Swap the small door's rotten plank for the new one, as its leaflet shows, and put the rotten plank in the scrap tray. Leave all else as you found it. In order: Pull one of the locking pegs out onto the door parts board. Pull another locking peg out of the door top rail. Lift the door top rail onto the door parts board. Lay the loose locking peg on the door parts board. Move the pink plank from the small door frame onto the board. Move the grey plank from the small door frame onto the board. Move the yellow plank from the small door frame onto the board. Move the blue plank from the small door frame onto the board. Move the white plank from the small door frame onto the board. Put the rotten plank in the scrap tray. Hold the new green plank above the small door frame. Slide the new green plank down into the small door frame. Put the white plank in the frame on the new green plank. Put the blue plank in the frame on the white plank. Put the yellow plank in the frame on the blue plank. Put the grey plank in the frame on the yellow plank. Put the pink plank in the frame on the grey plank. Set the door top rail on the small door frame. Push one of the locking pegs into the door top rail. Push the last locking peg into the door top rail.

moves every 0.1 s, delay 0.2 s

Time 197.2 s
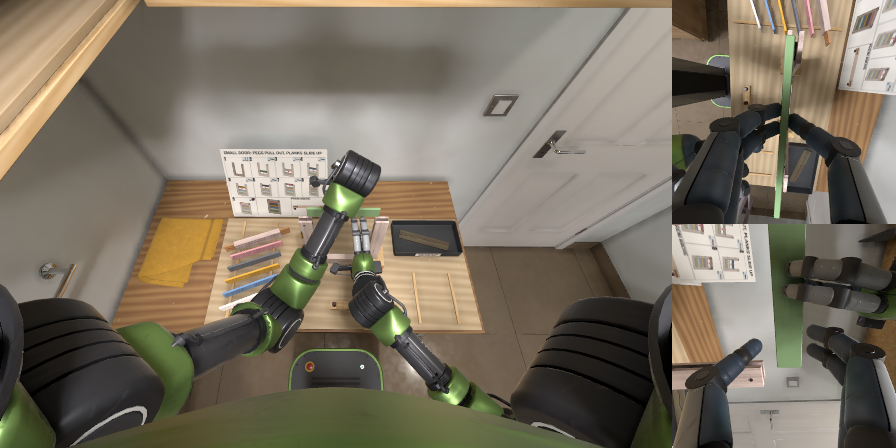C560 R517665340485503599493400502045t500469646i512531647m488531647e580649221 L499660353480598494500506600003t500511644i512490646m488491646e468648277 E500560

R510502497495485492500t500503499i500498499m500497499 L502510501500500501500
R509502498495485493500t500508498i500493499m500493499 L503512501
R509501499495486493500t500496502i500502501m500502501 L503510500
R510501499495486493500
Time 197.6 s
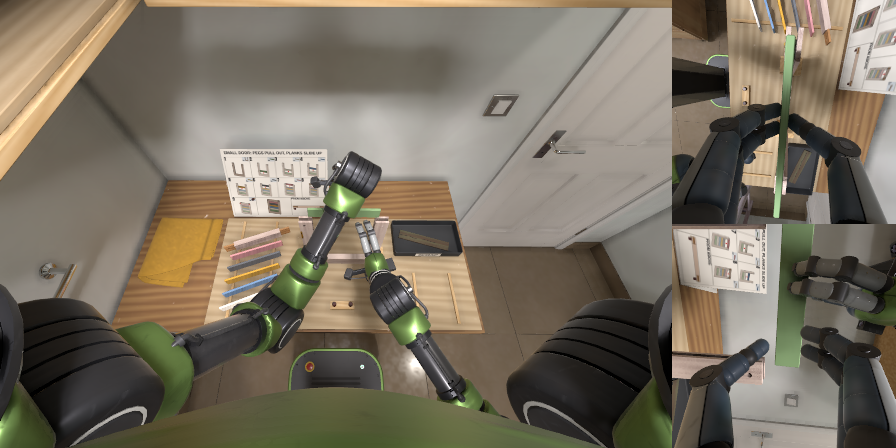C560 R519666339471510595485401506033t500475644i512526645m488525646e577647213 L500663353479598494499506600003t500511644i512490646m488491646e468648276 E500560

R510501499495486493500 L501503499
R510501499495485493500t500498500
R510501499495484492500
R512501499495484492500
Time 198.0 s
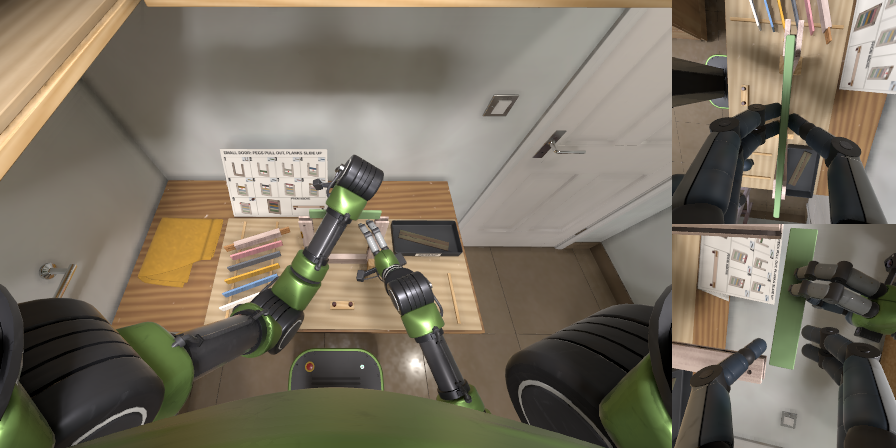C560 R522667339459517589477403508039t500471646i512528646m488527646e570647210 L501665354479598494499506600003t500511644i512490646m488491646e468648276 E500560

R513501499495483491500 Lt500492497m500509496
R514502500495482491500
R516503501494480490500
R518503502494478489500
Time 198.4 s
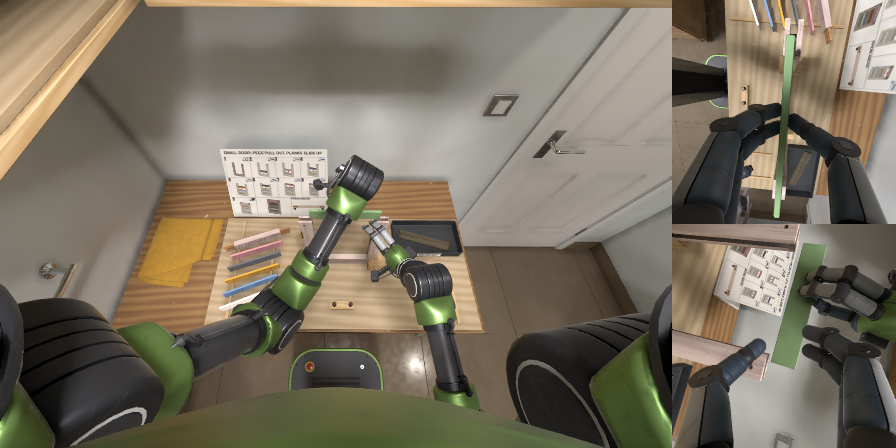C560 R526668339446526580467406508039t500471645i512528646m488527646e561649211 L501665354479598494499506600003t500511645i512490646m488491646e468648276 E500560

R522504502495477489500
R525504502496476489500
R529505503497476489500 Lm500508496
R532506503499476490500
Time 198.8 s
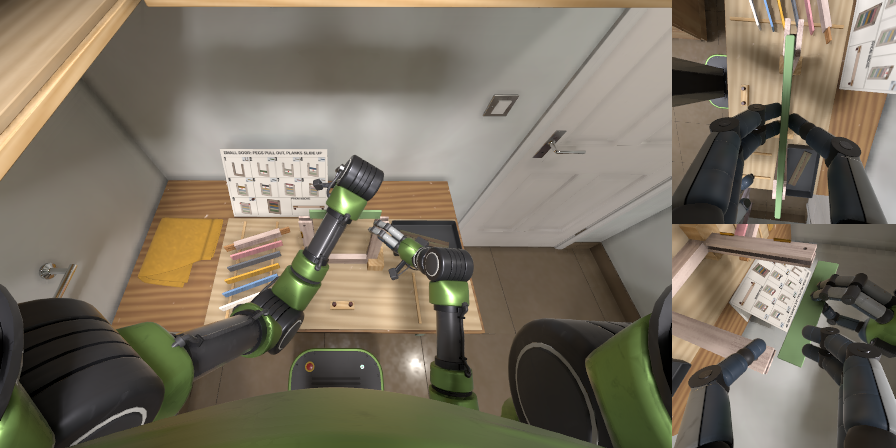C560 R532669340432537564455411504040t500471645i512528646m488527646e554652221 L501665354479598494499506600003t500511645i512490646m488491646e468648276 E500560

R537507505502477492500
R542508506506478494500
R547509512509479496500
R551509521511480498500
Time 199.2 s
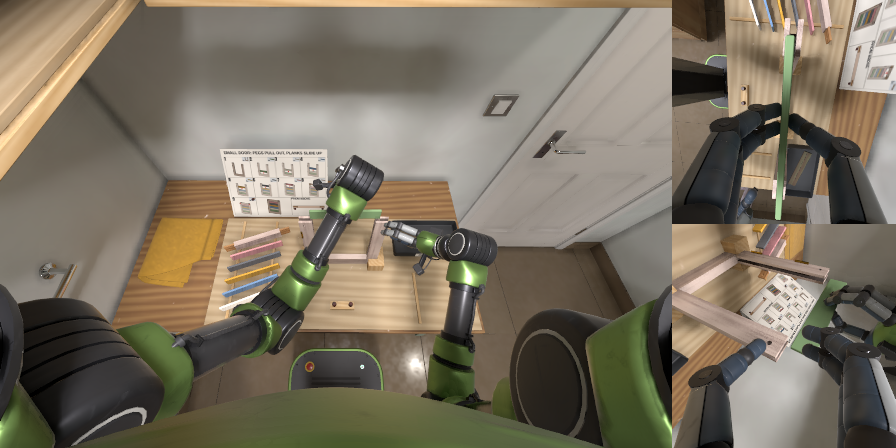C560 R544672342421543544448416489040t500471645i512528646m488527646e553655234 L501665353479598494499506600003t500511645i512490646m488491646e468648276 E500560

R549508532511483500500
R543506544509486502500
R532504546507491503500
R520502539504494503500
